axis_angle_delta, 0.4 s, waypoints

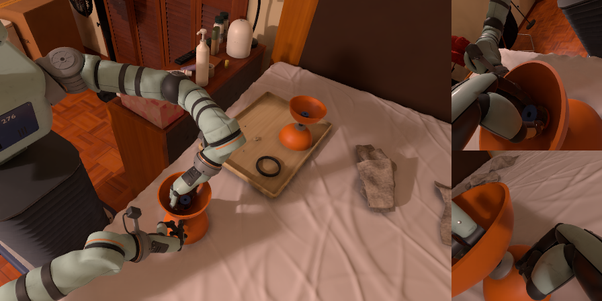R 620 111 54, -27 85 -45, 94 13 -33, 0, tips 18 37 67, 15 40 104, 5 37 62. L 612 147 112, 0 -1 -100, 34 94 -1, 19, tips 13 -23 104, 18 -55 105, 3 -55 105. Base. Camera 837 -127 687, -29 61 -74, 85 52 9

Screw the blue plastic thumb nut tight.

right position: 0.0 0.2 -0.8; rotation: -0.85 0.52 -0.07 0.5; thumb: 0.0 0.0 0.1; index: -0.4 2.3 0.3; middle: 0.0 0.0 0.0
left position: 0.1 0.0 -0.1; rotation: 0.81 0.59 0.01 0.2; gripper: 2.5; thumb: 0.0 0.2 0.0; index: 0.0 -0.3 0.0; middle: 0.0 -0.3 0.0
base: 0.0 0.0 0.0
